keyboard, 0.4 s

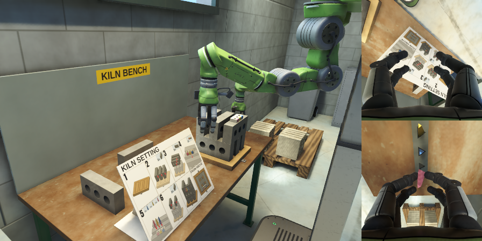R 398 587 1539, 0 100 0, -82 0 58, 10, tips 17 -13 146, 18 13 146, -18 20 146, -18 -20 147. L 103 337 843, 0 100 0, 3 0 -100, 57, tips 19 36 146, 18 -37 147, -18 -36 147, -18 36 147. Base. Camera 681, 1 35 94, 100 -3 0

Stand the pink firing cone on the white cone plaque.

R> a7 r63 s39 k1 x10 L> x1
